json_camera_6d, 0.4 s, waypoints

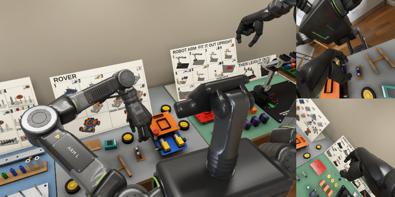R 385 -225 813, -1 77 64, -67 -48 56, 17, tips 15 24 124, 15 69 126, 7 44 74, -10 40 66, -21 40 59. L -41 140 805, 0 76 65, -61 -51 60, 39, tips 15 -19 124, 24 -74 125, 6 -74 125, -10 -40 66, -21 -39 59. Base. Camera 758, 0 -77 -64
{"right": {"position": [0.385, -0.225, 0.813], "rotation": [-0.739, 0.429, -0.520, -0.674, -0.480, 0.561], "gripper": 0.017, "thumb": [0.015, 0.024, 0.124], "index": [0.015, 0.069, 0.126], "middle": [0.007, 0.044, 0.074], "ring": [-0.010, 0.040, 0.066], "little": [-0.021, 0.040, 0.059]}, "left": {"position": [-0.041, 0.140, 0.805], "rotation": [-0.791, 0.394, -0.468, -0.612, -0.514, 0.601], "gripper": 0.039, "thumb": [0.015, -0.019, 0.124], "index": [0.024, -0.074, 0.125], "middle": [0.006, -0.074, 0.125], "ring": [-0.010, -0.040, 0.066], "little": [-0.021, -0.039, 0.059]}, "base": [0.000, 0.000, 0.000]}

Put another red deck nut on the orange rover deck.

{"right": {"position": [0.385, -0.224, 0.813], "rotation": [-0.739, 0.430, -0.519, -0.674, -0.480, 0.562], "gripper": 0.018, "thumb": [0.016, 0.024, 0.125], "index": [0.015, 0.068, 0.125], "middle": [0.006, 0.044, 0.074], "ring": [-0.010, 0.040, 0.066], "little": [-0.021, 0.039, 0.060]}, "left": {"position": [-0.165, 0.229, 0.753], "rotation": [-0.705, 0.454, -0.545, -0.709, -0.456, 0.538], "gripper": 0.039, "thumb": [0.015, -0.019, 0.124], "index": [0.024, -0.073, 0.125], "middle": [0.006, -0.073, 0.125], "ring": [-0.010, -0.040, 0.066], "little": [-0.021, -0.039, 0.059]}, "base": [0.000, 0.000, 0.000]}
